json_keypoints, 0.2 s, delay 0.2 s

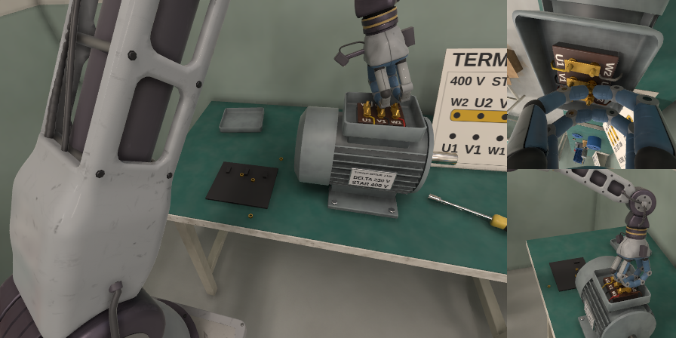R 838 -347 231, -14 -34 -93, 97 13 -20, 5, tips 19 -11 131, 18 10 131, -18 6 130, -18 -6 130. Base. Camera 275 -214 535, 70 24 -68, 25 -96 -7
{"arm": {"points": [854.7, -305.3, 342.2, 825.5, -348.2, 233.3, 849.5, -345.1, 228.4], "thumb": [18.9, -10.9, 130.6], "index": [18.4, 9.9, 130.6], "middle": [-18.4, 6.2, 129.7], "ring": [-18.4, -6.2, 129.6]}, "base": [0.0, 0.0, 0.000]}

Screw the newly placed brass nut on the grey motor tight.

{"arm": {"points": [860.1, -313.0, 342.1, 822.2, -345.9, 232.7, 841.6, -349.1, 228.8], "thumb": [18.8, -8.0, 128.7], "index": [18.4, 5.5, 127.6], "middle": [-18.4, 3.7, 128.7], "ring": [-18.4, -4.2, 128.6]}, "base": [0.1, 0.0, 0.000]}
